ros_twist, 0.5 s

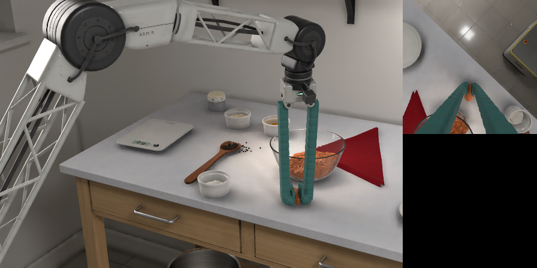R 881 -408 26, 4 3 -100, -60 80 0, 11. Camera -502 -1046 830, 77 51 -38, 53 -84 -5

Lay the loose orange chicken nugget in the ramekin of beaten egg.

twist: {linear: {x: -0.001, y: 0.002, z: 0.018}, angular: {x: 0.00, y: 0.00, z: 0.00}}
gripper: {position: 0.008}
